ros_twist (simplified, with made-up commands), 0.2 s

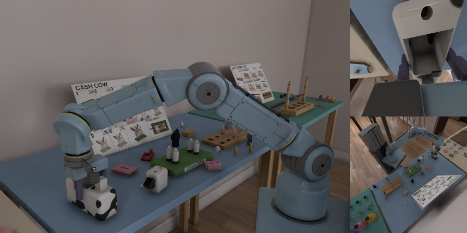R 628 313 54, 0 0 -100, -37 -93 0, 64. Base. Camera 191 893 461, 29 -92 -27, -95 -31 2

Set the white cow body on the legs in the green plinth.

twist: {linear: {x: 0.000, y: 0.000, z: 0.000}, angular: {x: 0.00, y: 0.00, z: 0.00}}
gripper: {position: 0.052}
cmd_vel: {linear: {x: 0.000, y: 0.000}, angular: {z: 0.00}}
